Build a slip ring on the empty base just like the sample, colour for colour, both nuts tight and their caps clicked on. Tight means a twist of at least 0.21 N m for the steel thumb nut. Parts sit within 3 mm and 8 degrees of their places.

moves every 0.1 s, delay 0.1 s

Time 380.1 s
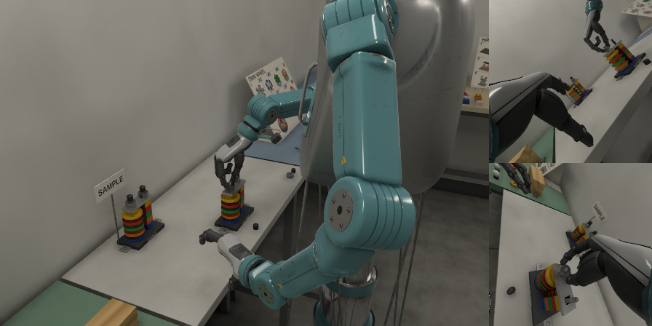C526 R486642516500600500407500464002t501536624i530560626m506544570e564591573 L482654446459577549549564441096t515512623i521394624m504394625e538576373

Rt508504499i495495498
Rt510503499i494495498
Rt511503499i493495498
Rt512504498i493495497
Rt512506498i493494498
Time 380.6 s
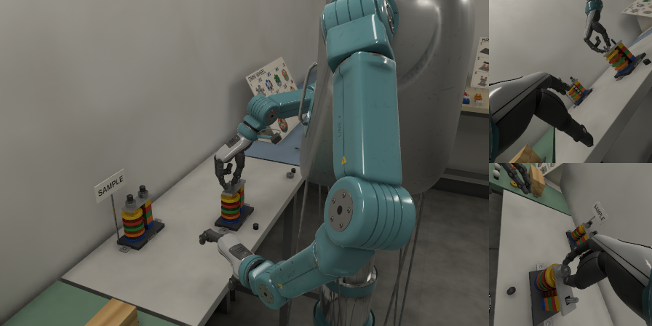C526 R486642516500600500407500464008t506531624i523564626m506544570e564591573 L482654446459577549549564441096t515512623i521394624m504394625e538576373

Rt511507498i494493498
hold
Rt504498500i497502500
Rt502495500i498505500
hold
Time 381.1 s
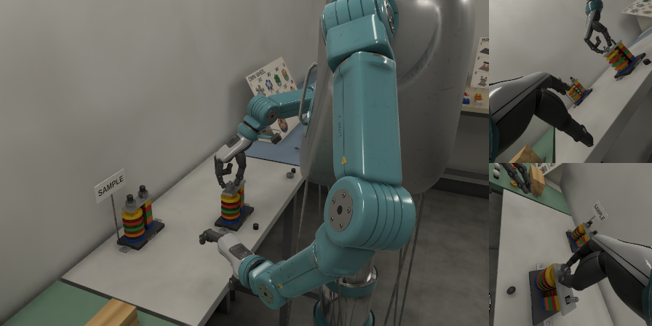C526 R486642516500600500407500464013t516528624i515567626m506544570e564591573 L482654446459577549549564441096t515512623i521394624m504394625e538576373

Rt495497500i504503500
Rt488501500i511499500
Rt483505500i516495500
Rt485508500i514492500
Rt493509499i506492499
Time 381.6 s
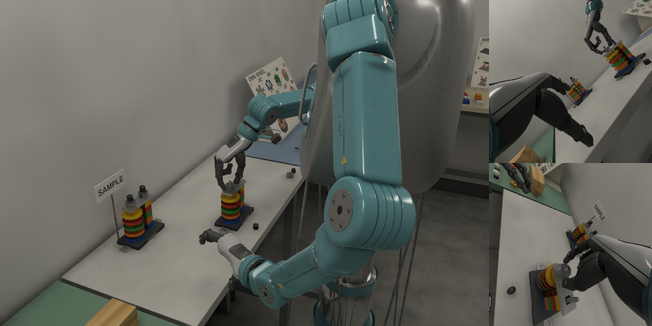C526 R486642516500600500407500464014t502527625i528568626m506544570e564591573 L482654446459577549549564441096t515512623i521394624m504394625e538576373

Rt502510499i498491498
Rt507510499i494490498
Rt509506500
Ri496494499
Rt508504499i495495498
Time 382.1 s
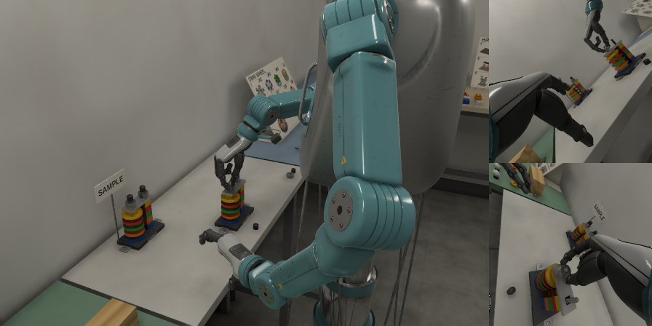C526 R486642516500600500407500464002t502535624i530560626m506544570e564591573 L482654446459577549549564441096t515512623i521394624m504394625e538576373

Rt509503499i494495498
Rt510503498i493495497
Rt511504498i493495497
Rt511506498i492494497
Rt511507498
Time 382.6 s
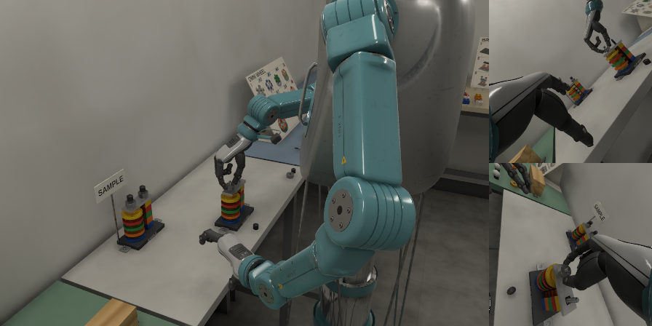C526 R486642516500600500407500464009t508530624i522564625m506544570e564591573 L482654446459577549549564441096t515512623i521394624m504394625e538576373

Rt509508498i495492498
Rt505499500i497501500
Rt503497500i498503500
Rt502495500i499505500
Rt498496500i502504500
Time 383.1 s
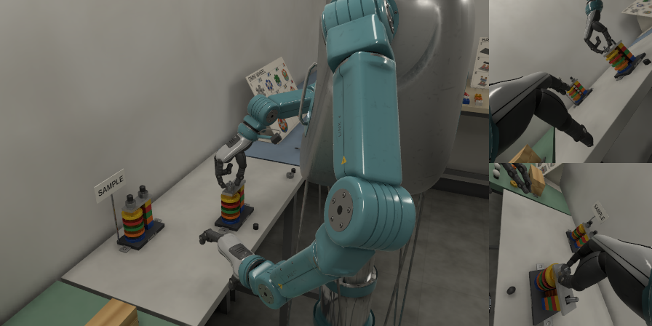C526 R486642516500600500407500464014t517527624i515568625m506544570e564591573 L482654446459577549549564441096t515512623i521394624m504394625e538576373

Rt490499500i508501500
Rt484504500i514496500
Rt483508500i515493500
Rt490509500i509492500
Rt499509499i502492499
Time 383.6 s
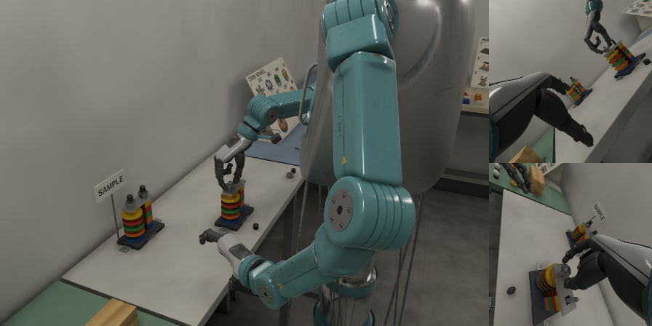C526 R486642516500600500407500464013t501527625i528567626m506544570e564591573 L482654446459577549549564441096t515512623i521394624m504394625e538576373

Rt507510499i496490498
Rt508509499i494490498
Rt508504500i495494499
Ri495494498
Rt509503499i495495498
